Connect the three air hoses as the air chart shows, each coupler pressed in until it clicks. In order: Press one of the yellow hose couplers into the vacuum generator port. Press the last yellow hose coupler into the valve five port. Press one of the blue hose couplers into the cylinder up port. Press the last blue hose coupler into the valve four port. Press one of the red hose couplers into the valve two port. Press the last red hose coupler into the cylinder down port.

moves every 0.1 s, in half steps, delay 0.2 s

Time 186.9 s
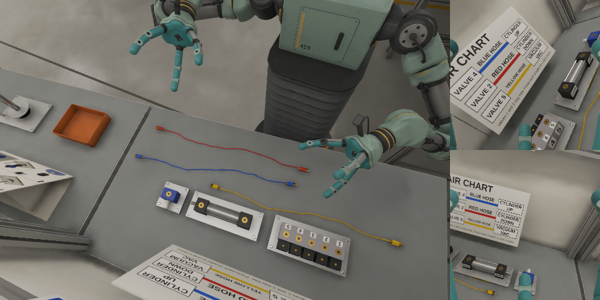C565 R456603353483507402407533518142t500418647i571541647m429541647e431640455 L545646299410507458458509590142t500582647i571459647m429459647e656681328

R503498501 L503498501
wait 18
B500495505
B502483517
B504468532
R488500508 B505456543
B505452547
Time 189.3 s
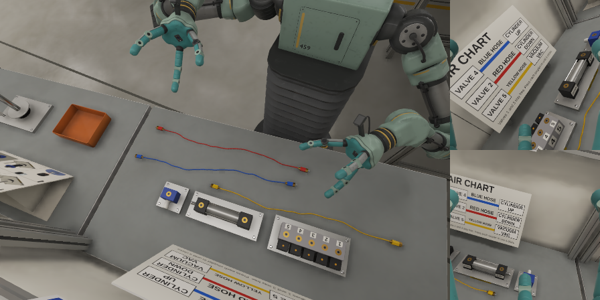C565 R457602351486507401407532516142t500418647i571541647m429541647e424640451 L547646299411507455456508589142t500582647i571459647m429459647e654681334

B505456543
B504468531
B502485515
hold
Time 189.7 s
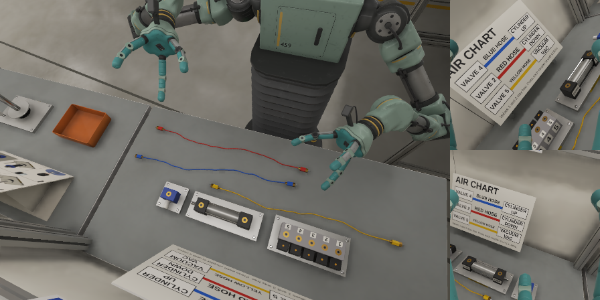C565 R445603345498507400406534504142t500418647i571541647m429541647e406640440 L541646305417507445445509583142t500582647i571459647m429459647e648681351

hold
hold
hold
hold
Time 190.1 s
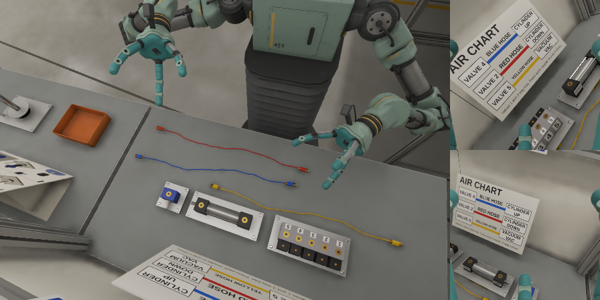C565 R449602342500507400406533502142t500418647i571541647m429541647e406640438 L545646304418507443444508582142t500582647i571459647m429459647e649681352

hold
hold
hold
hold
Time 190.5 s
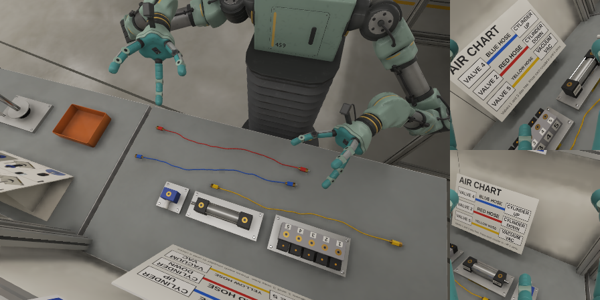C565 R446603343500507400406533503142t500418647i571541647m429541647e405640439 L543646305418507443444509582142t500582647i571459647m429459647e648681352

hold
hold
R501500502502500499500t500504500i497498500m503498500 L495500504497502497500t500496500i496502500m504502500
Rt500512500i490494500m510494500 L489504506494504494500t500488500i489506500m511506500
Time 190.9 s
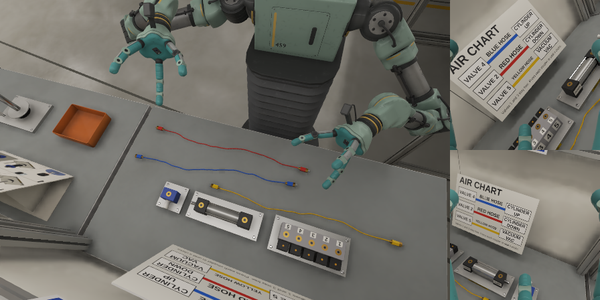C565 R447603343500507400406533503142t500418647i571541647m429541647e405640439 L544646304418507443444509582142t500582647i571459647m429459647e648681352

R504502499506502498500i490494500m510494500 L482508510489508487500t500488500i490506500
R506504498510502497500t500510500i491495500m509495500 L477514514485512480500t500490500i491506500m509506500
R508508498512502498500t500507499i491495499m509495499 L468518517481516473500t500493500i491506500m509506500
R508510498514502498500t500506500i491495500m509495500 L462522519476520470500t500495500i490506500m510506500
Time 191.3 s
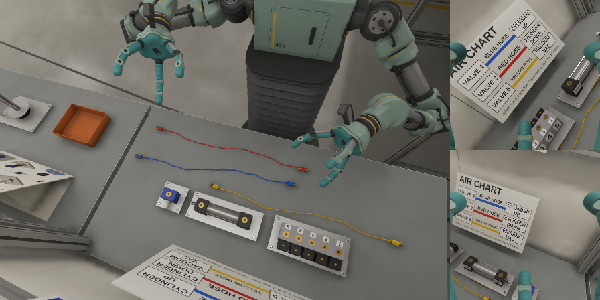C565 R447603343499509400406534504125t500429647i561535647m439535647e405639438 L541647305417509445447515583125t500570647i561465647m439465647e648680350

R507512496516502497500t500505500i491495500m509495500 L458522520475522468500t500495500i490505500m510505500
R505510496516504497500t500506500i490494500m510494500 L461522521473524469500t500494500i490505500m510505500
R507510496516504497500t500507500i490494500m510494500 L463522521473524469500t500493500i490505500m510506500
R507510496516504497500t500508500i490494500m510494500 L464522520473524469500t500492500i490506500m510506500
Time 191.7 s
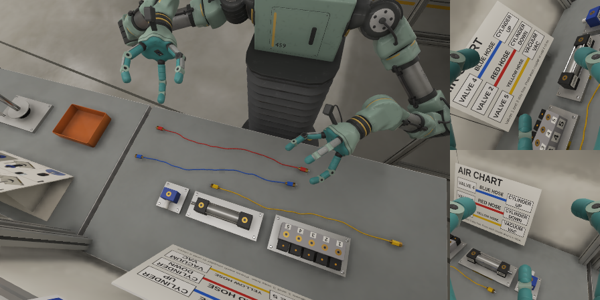C565 R448606342498518402407535508105t500437647i551530647m449530647e405637434 L534652308413517453461535585104t500563647i550471647m450471647e646675344

R509512495516502497500t500508500i490494497m510494497 L466522519471524469500t500492500i490506497m510506497
R507512496516502497500t500508500i490494494m510494494 L468522519472524471500t500491499i490506492m510506492
R509514495514502498500t500508500i490494490m510494490 L470522518472524471500t500491500i490506489m510506489
R509514495514504498500t500508500i489494488m511494488 L473520519472524471500t500491500i490506489m510506489
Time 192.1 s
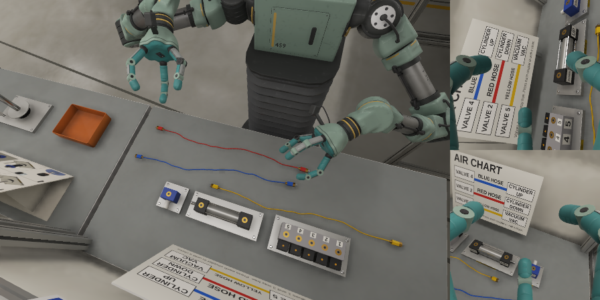C565 R449609341497527404408536513080t500446647i539522645m461522645e406634430 L528656312411527462482555582079t500554647i538478646m462478645e643670339

R509516495515504499500t500512494i490494491m510494491 L476518518472526471500t500488493i490506492m510506492
R508516493516504499500t500512490i490495495m510495495 L478520518472526471500t500488490i491505496m509505496
R508516493516504499500t500511488i497499499m503499499 L480518515472526473500t500488487i498501499m502501499
R508516493516504499500t500512491i496498500m504498500 L480520517470526474500t500489492i496502500m503502500
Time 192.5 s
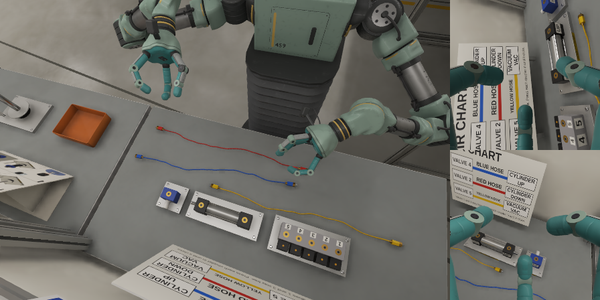C565 R450612340495536407408535518051t500458644i526515633m474515633e406631425 L523661315412536470504569572050t500541643i526485633m474485633e639665334

R511518494515504499500t500509495 L483518514470526474500t500491495i498501500m502501500
R511518494515504501500t500508498 L486518515470528474500t500493499
R511520494515506501500t500504500i500499500m500499500 L487518513471528476500t500499501i497502498m503502498
R510520492515506501500t500499501i492495496m508495496 L489518512471528476500t500498499i488507493m512507493
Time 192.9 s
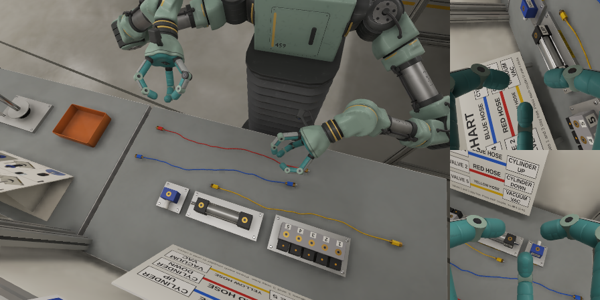C565 R451616338493545411409534524036t500472633i521513633m479513633e407629421 L519665317414545477526578556036t500527633i522487633m478488633e636661330

R510524492515506501500t500494501i500499500m500499500 L493518511471528476500t500500499i500501500m501500500
R510524492515504501500t500502499i499500500m501500500 L495518510471528476500t500497499i502499502m498499502
R510524492515504501500i503502502m497502502 L497518509473530475500
R512522492515504501500 L496516508473530475500
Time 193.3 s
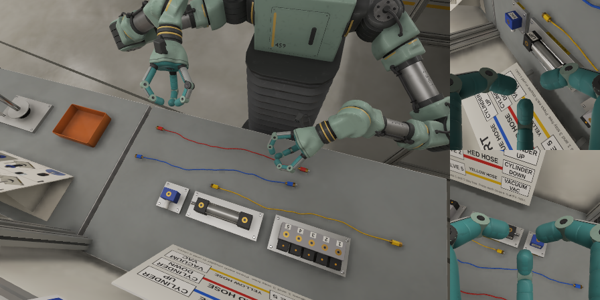C565 R453620337490553416410531530031t500471634i518510631m482510631e408626416 L517669319418554482546581536025t500526632i516491630m484491630e633656327

R512524492515506501500 L500516506473530475500
R511524490514506504500 L502518506472530478500m499499500
R511526490514506504500 L505518503474530477500
R514528491514506504500 L507516502474532477500
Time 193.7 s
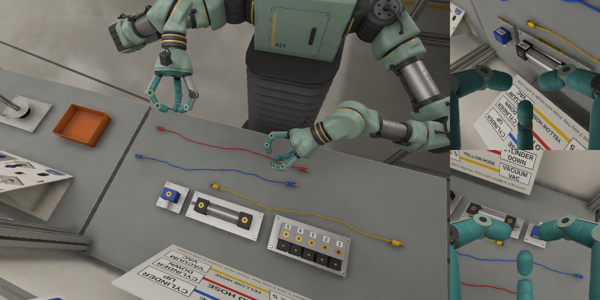C565 R454625335487560421410527535031t500476632i520512633m480512633e410624412 L517672320424564487562577513031t500524633i520489633m480489633e629652324

R514530491514506504500e510480478 L508516499474532477500
R514530491514508504500e510476478 L510516499474532477500
R511530490514508504500e510472480 L511516496474532477500
R513530489514506504500e515476474 L513514496476532476500
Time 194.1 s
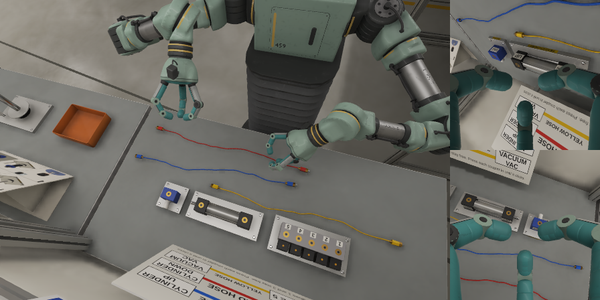C565 R456631333483566427411521540031t500476632i520512633m480512633e412621408 L518676320431572490572568488031t500524633i520489633m479488633e627648322

R513532489514506504500e513476477 L515516493476534476500
R516534491514506504500e515478474 L517516493476534476500
R513534489514508504500e517474474 L520516489476534476500
R513536489514508504500e520476470 L522514489477534476500
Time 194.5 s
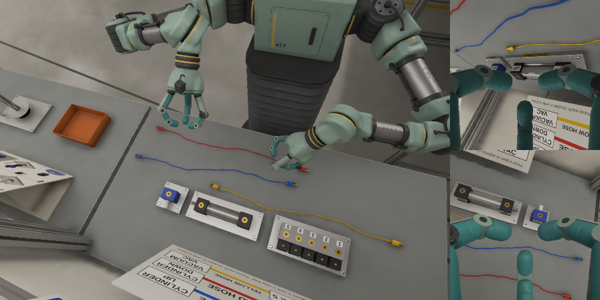C565 R458637331478572434412516546031t500476632i520512633m480512633e414616404 L520680319440579491576554463031t500524633i520489633m479488633e625645321

R515536489512508505500e520476470 L523514486477534476500
R515538489513508506500e524478465 L524514484479534475500
R515538489513508506500e526484462 L526514483480534477500
R515538489513508506500e526486462 L529514480480534477500
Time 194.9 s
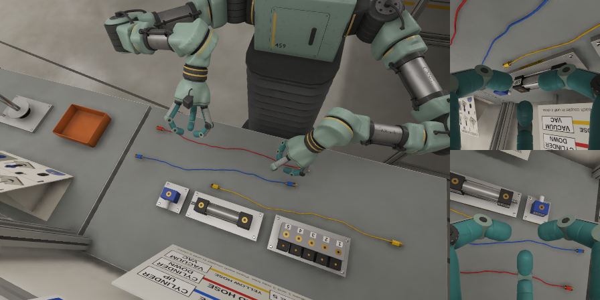C565 R460644329473576441414510551031t500476632i520512633m480512633e418611399 L524683316450586491573536441031t500524633i520489633m479488633e623642320

R515538489510508505500e528484464 L531514479482536476500
R515538489510510505500e528484464 L532512477481536475500
R516538491510510505500e527482466 L534512476483536474500
R513540489510510505500e530490463 L536514476483536474500
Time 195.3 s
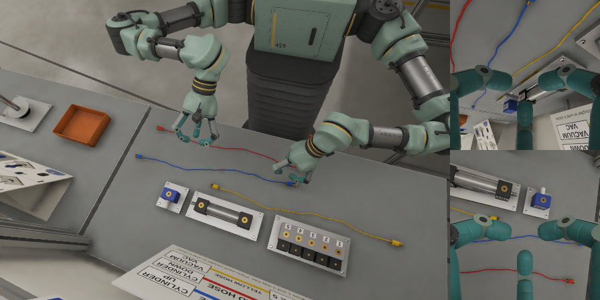C565 R462651327467579448417502556031t500476632i520512633m480512633e422608393 L529686312460591490562519424031t500524633i520489633m479488633e623639319

R513538489510508505500e532492462 L539512472485536473500
R515540489510508505500e530494463 L541514470485536473500
R515540489508508506500e532496462 L542514467487536473500
R513540489508510506500e536496461 L544514467487536473500
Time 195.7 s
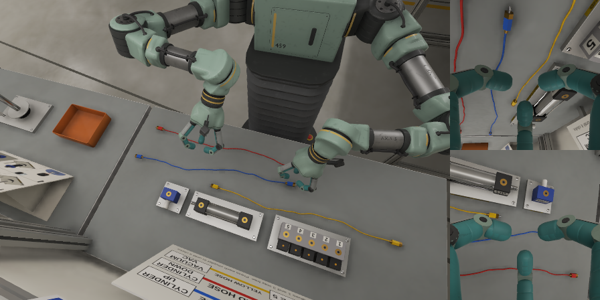C565 R464658325462581455420496560031t500476632i520512633m480512633e428606387 L536689308473596489545502411031t500524633i520489633m479488633e622637319

R513540489508510506500e538498460 L546512466489536472500
R513538489508510506500e538504460 L548512466489536472500
R516538491508508506500e536512461 L549510463491536471500
R514540491508508504500e533518464 L553512462493536471500
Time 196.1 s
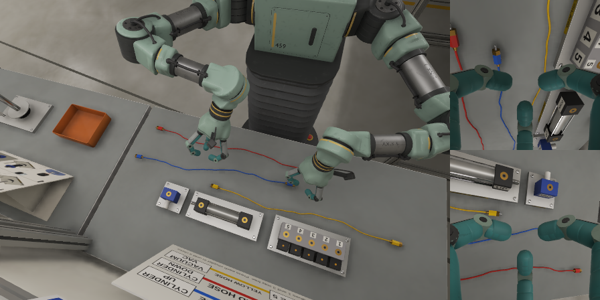C565 R467666322457582462424490565031t500476632i520512633m480512633e434605380 L544692301486598486524490403031t500524633i520489633m479488633e622636319

R513540489506508504500e533514466 L554512459495536470500
R513542489506510504500e539510464 L556512459495536470500
R513540489506510506500 L558512458496536468500
R513540489506510504500 L560512457496536468500
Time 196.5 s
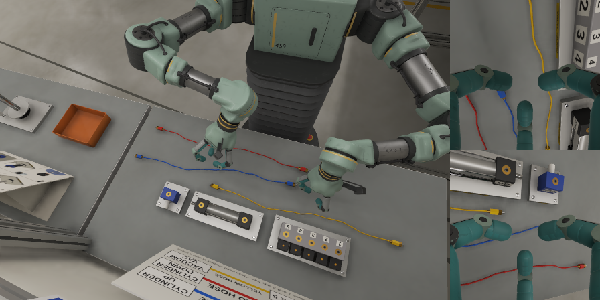C565 R469673320453582468428485568031t500476632i520512633m480512633e440606374 L554694294500599484500484401031t500524633i520489633m479488633e623636319

R514540491506510504500 L562512457500534466500
R511540490506510504500 L564512456500534468500
R511540490506510504500 L565510456502534468500
R511540490506510504500 L568512457504534467500
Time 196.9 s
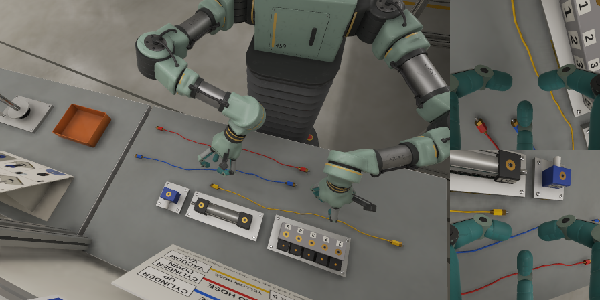C565 R471681318448581474433480572031t500476632i520512633m480512633e446610368 L565697286515597481475485404031t500524633i520489633m479488633e623636319

R514542491506508504500 L570510456506532467500
R514540491504508505500 L570510456508530466500
R512540492503510503500 L572508456510530465500
R511540490503510503500 L574508457510530465500
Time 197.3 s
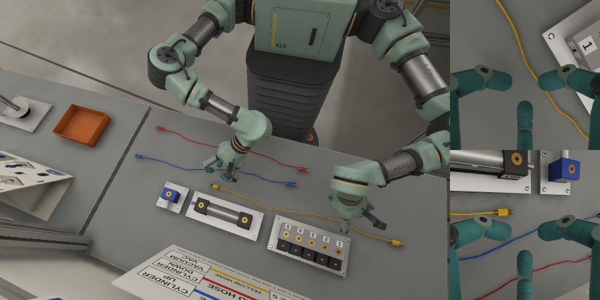C565 R473688316444581480438475574031t500476632i520512633m480512633e452615364 L577699278530593480454495411031t500524633i520489633m479488633e624638319

R511540490503510503500 L577508458512528465500
R511540490504510505500 L578508462514526464500
R512536492503508503500 L573506466514524466500
R510532492503508503500 L562502471514522470500
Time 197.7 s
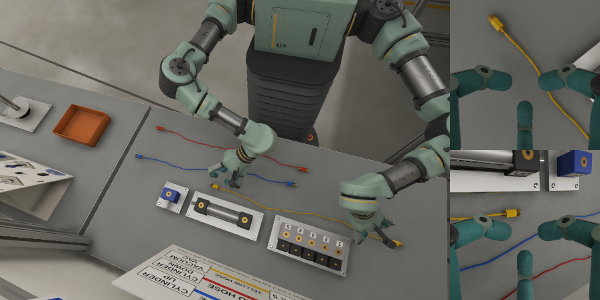C565 R475696314441580486443472577031t500476632i520512633m480512633e458621360 L591701270545587479440512421031t500524633i520489633m479488633e624640320

R507522496 L546500479510516478500
R504514499501504502500 L531498486506510485500
R501506502 L517498494
L506496500501502496500
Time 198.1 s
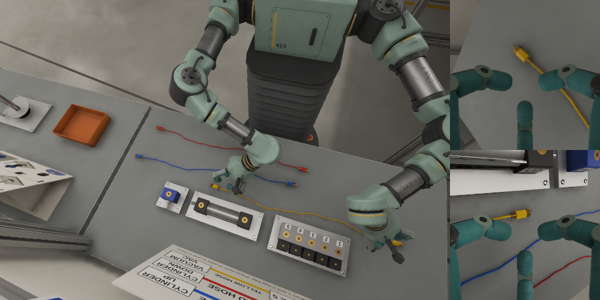C565 R477701313439579490447470579031t500476632i520512633m480512633e463625358 L602702264556580480435529430031t500524633i520489633m479488633e623642320

hold
hold
hold
hold
